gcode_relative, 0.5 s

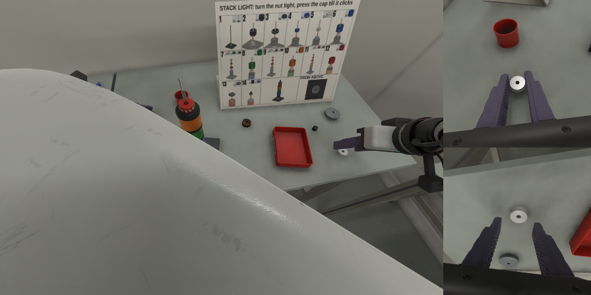R 545 -122 37, 37 22 -90, -49 87 1, 50. L 304 463 27, 72 -32 -62, -40 -92 0, 25. Base. Head 35 60. Camera 125 38 467, 41 29 -87, 57 -82 0

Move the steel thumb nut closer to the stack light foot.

T1 G91 G1 X0.1 Y-0.1 Z-9.5
T2 G91 G1 X0.0 Y0.2 Z-0.4 A0.0 B0.0 C0.0 S20.4
